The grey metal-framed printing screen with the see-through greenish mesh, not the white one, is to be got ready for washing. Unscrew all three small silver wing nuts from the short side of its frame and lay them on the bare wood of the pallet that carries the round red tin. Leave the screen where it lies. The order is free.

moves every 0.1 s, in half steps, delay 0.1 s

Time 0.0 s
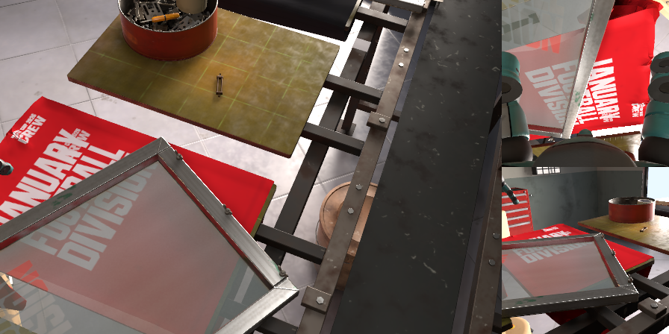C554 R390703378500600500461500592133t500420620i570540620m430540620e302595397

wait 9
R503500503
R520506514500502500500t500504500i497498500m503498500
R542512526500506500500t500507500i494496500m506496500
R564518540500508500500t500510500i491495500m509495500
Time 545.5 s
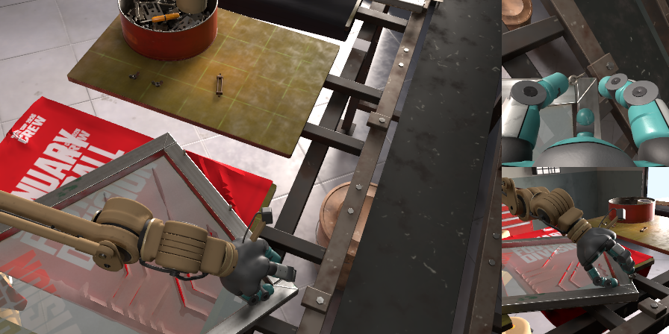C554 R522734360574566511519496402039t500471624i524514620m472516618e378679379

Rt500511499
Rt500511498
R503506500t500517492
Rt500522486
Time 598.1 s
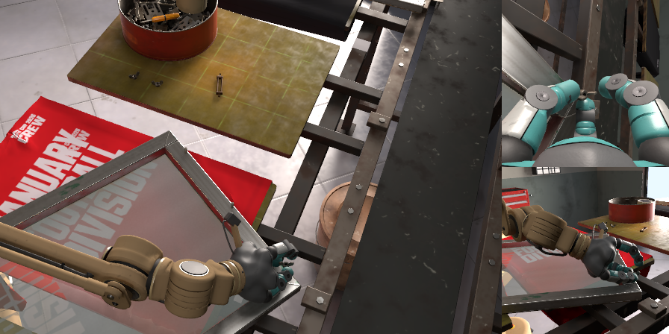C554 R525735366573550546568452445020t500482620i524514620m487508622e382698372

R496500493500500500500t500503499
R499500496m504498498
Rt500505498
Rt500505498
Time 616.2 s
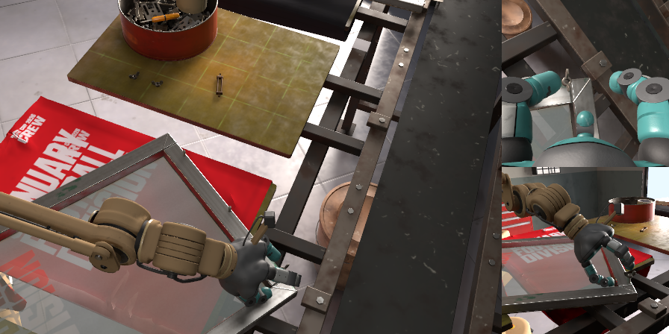C554 R522730358575565511512503401056t500460620i534520620m468518620e377678378

hold
hold
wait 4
R499510501
R497520503
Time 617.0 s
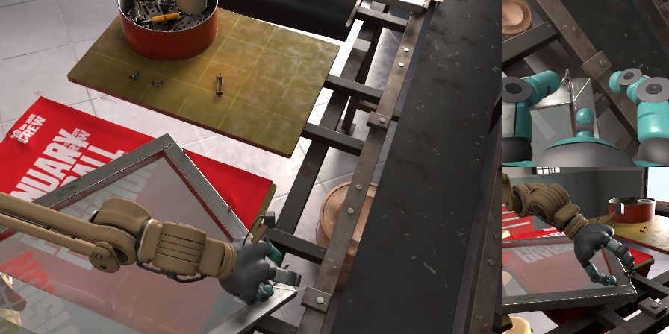C554 R522731358575565511512503401055t500460620i534520620m471517620e377678378

R499520501
R500512500
R500508500
Rm497502501
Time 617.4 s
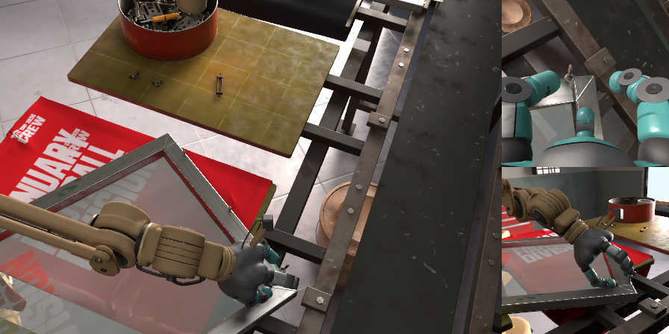C554 R521734358575566511512502401052t500460620i534520620m474515619e377678378

Rm494503502
Rm491505503
Rt500509500m488507504
Rt500511503m486508504
Rt500511503m486508504
Rt500511502
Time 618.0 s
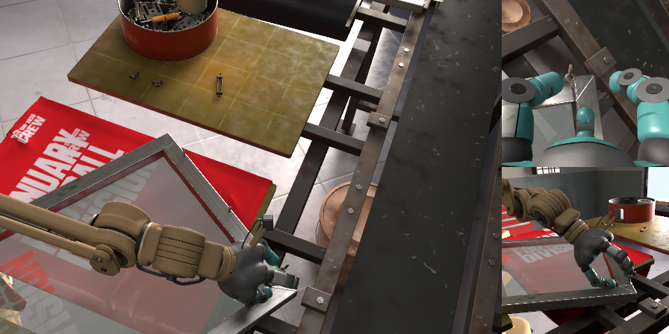C554 R521733358575566511512502401049t500467622i534520620m472516620e377678378

Rt500511500m487507502
Rt500513498m488507502
Rt500515496m489506501
Rt500514496
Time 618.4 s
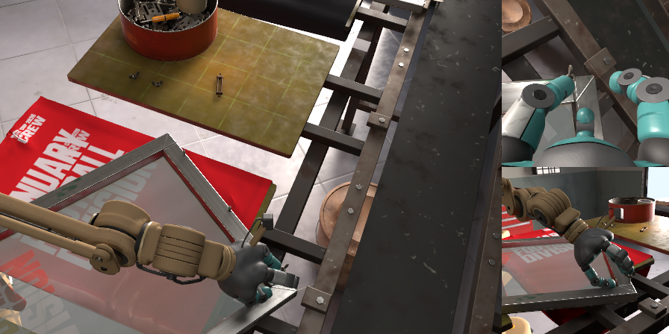C554 R521733359575566511512502401042t500478623i534520620m472516620e377678378

Rt500515494
Rt500516491
Rt500514490
R501508499t500504496m489507503
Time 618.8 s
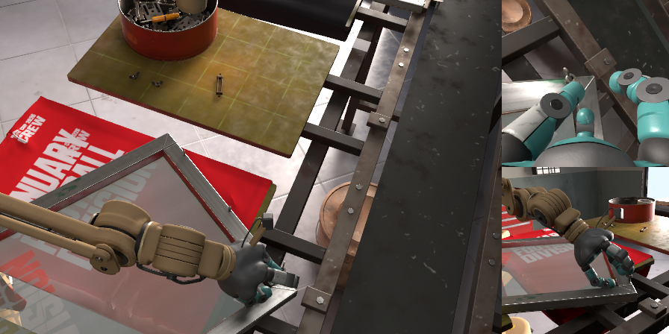C554 R521733359575566511513502401031t500493617i534520620m472516619e377678378

Rt500494502m490506504
R503506500t500489506
R503494500t500491505m491505504
R501484499m490506503
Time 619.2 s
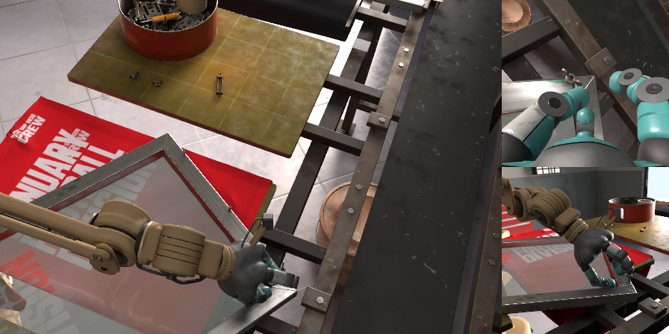C554 R521733359575566511512502401034t500491617i534520620m471517620e377678378

R501486499m493504502
R500492500500500500500m500500499
Rm506497498
Rm507496498
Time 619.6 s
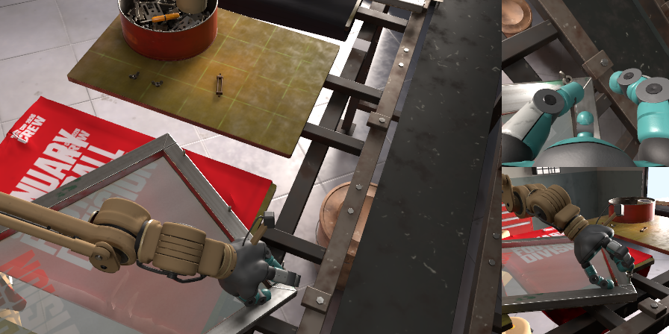C554 R522731358574566511512502401042t500487619i534520620m464521622e377678378

R497498500t500494501m506497498
Rt500489501
Rt500489501
Rt500489500
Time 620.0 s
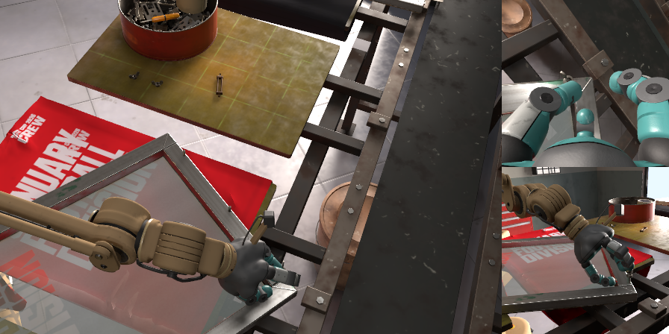C554 R521731359574566511512502401040t500483620i534520620m470517620e377678378

Rt500489498
Rt500487499
Rt500487500
hold
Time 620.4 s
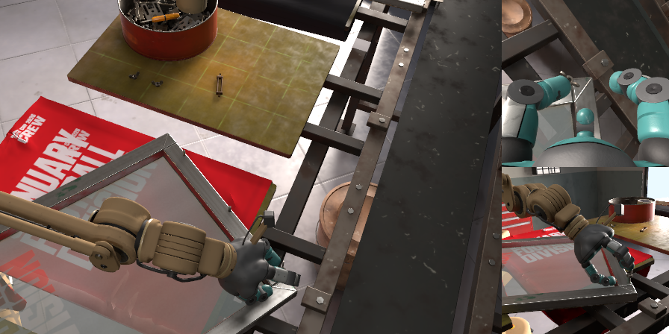C554 R521731359574566511512502401050t500467619i534520620m471517620e377678378

hold
Rt500498500
hold
hold
R511498497498512493500
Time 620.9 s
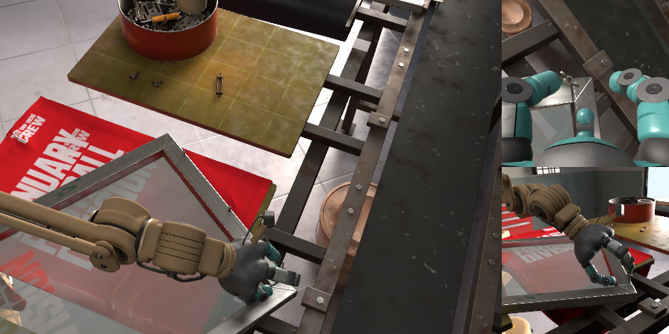C554 R521731359574566511512502401054t500460620i534520620m471517620e377678378

R523498494497522489500
R527500495494526486500
R525504497494526486500
R514510500496516490500
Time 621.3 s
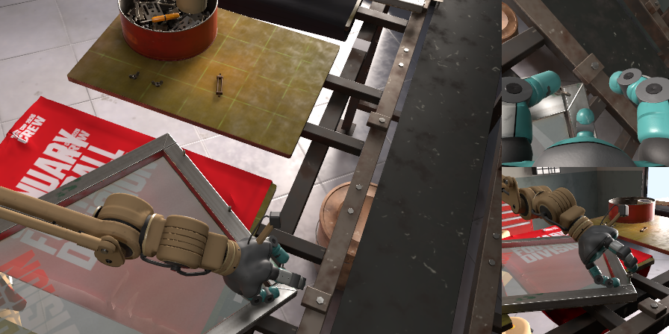C554 R526731357580560498498500400054t500460620i534520620m471517620e378679381

R504516501499506496500
R500514500
R500510500
R499508501500490500500m497502501
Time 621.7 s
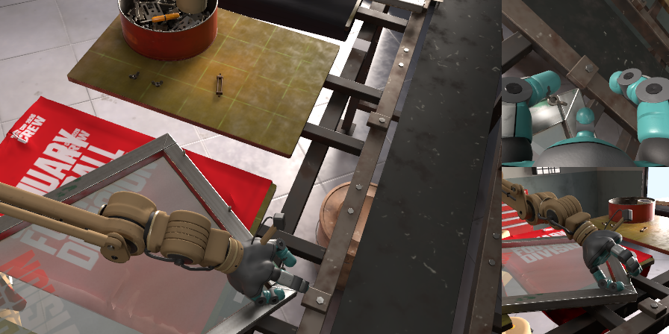C554 R527733357582557493493499400053t500460620i534520620m473516619e379680382

R499508501500480500500m495503502
R499506501500476500500t500500499m492505503
R499506501501478499500m489506504
R500506500501484499500m486508504
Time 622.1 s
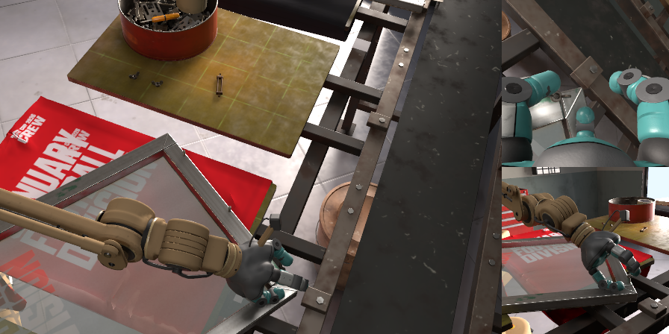C554 R526733358582558502503498400052t500460620i534520620m474515619e379681380

hold
hold
Rt500501501
hold
R503506497500510500500t500501502m488507502
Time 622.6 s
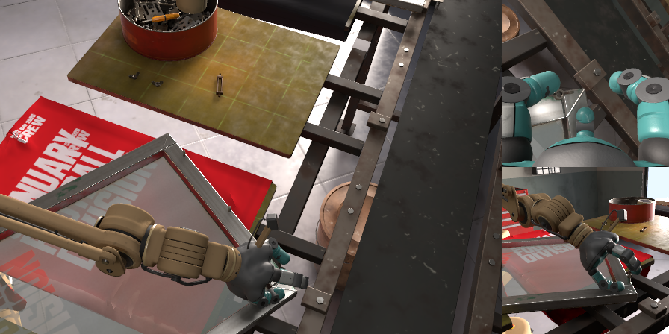C554 R526733358581558507510498401053t500460619i534520620m473516620e379681379

R503504497500518500500t500501501
R504496499m489506502
R503488500503504500500t500500499m489507502
R501480499
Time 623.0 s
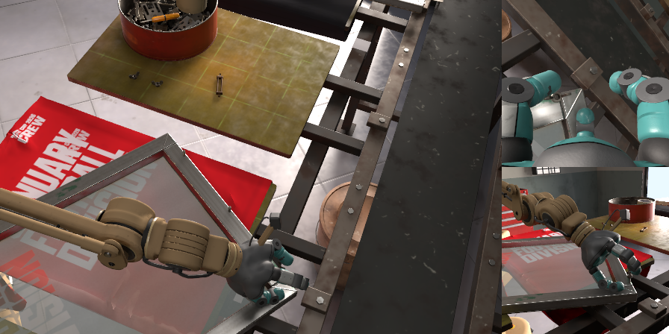C554 R527732358582558501502498400056t500461621i534520620m469518620e379680380

R500476500m496502500
Rm504498499
R500494500m507496499
Rm507496499
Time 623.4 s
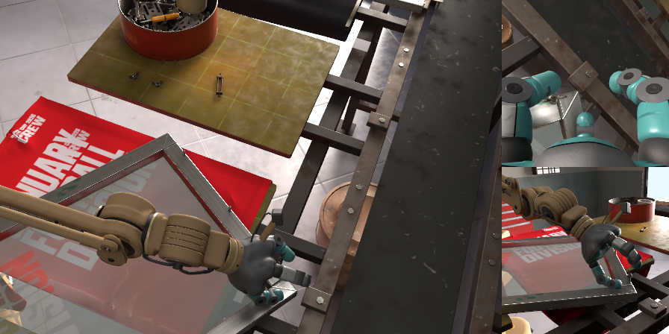C554 R527729358582558501502499400059t500460620i534520620m465520621e378679380

Rm505497499
R499498501499502499500t500502500i498499500
R496496507490512499500t500506500i495497500m504497500
R493494513484522499500t500509500i492496500m507496500
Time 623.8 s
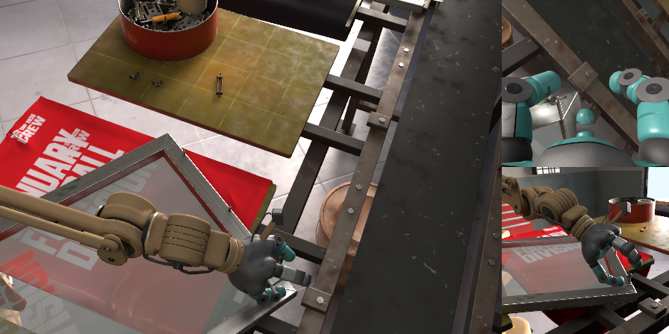C554 R527729358582557499500498400054t500461620i533519620m470517620e378678382

R493490519482526499500t500511500i490494500m509495500
R495492517480528500500t500512500i489494500m506497500
R495494517479528502500t500506499i495497499m506497499
R493494516479528502500t500506499i494497499
